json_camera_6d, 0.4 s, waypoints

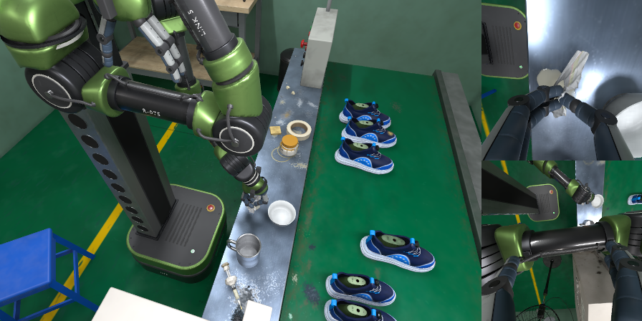R -182 -176 517, 1 64 77, 96 21 -19, 126, tips 0 -75 146, 12 74 147, -12 74 147. L 51 163 1059, 2 65 76, 96 21 -20, 0, tips 0 5 142, 12 -6 144, -12 -6 144. Camera 1680, -1 -64 -77
{"right": {"position": [-0.182, -0.176, 0.517], "rotation": [0.287, -0.736, 0.613, 0.958, 0.213, -0.192], "gripper": 0.126, "thumb": [0.000, -0.075, 0.146], "index": [0.012, 0.074, 0.147], "middle": [-0.012, 0.074, 0.147]}, "left": {"position": [0.051, 0.163, 1.059], "rotation": [0.289, -0.733, 0.616, 0.957, 0.211, -0.199], "gripper": 0.000, "thumb": [0.000, 0.005, 0.142], "index": [0.012, -0.006, 0.144], "middle": [-0.012, -0.006, 0.144]}}

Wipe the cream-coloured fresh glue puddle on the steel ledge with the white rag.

{"right": {"position": [-0.181, -0.176, 0.517], "rotation": [0.286, -0.736, 0.614, 0.958, 0.212, -0.192], "gripper": 0.126, "thumb": [0.000, -0.075, 0.146], "index": [0.012, 0.074, 0.147], "middle": [-0.012, 0.074, 0.147]}, "left": {"position": [0.044, 0.171, 1.057], "rotation": [0.288, -0.734, 0.615, 0.957, 0.210, -0.198], "gripper": 0.000, "thumb": [0.000, -0.008, 0.135], "index": [0.012, 0.005, 0.139], "middle": [-0.012, 0.005, 0.139]}}
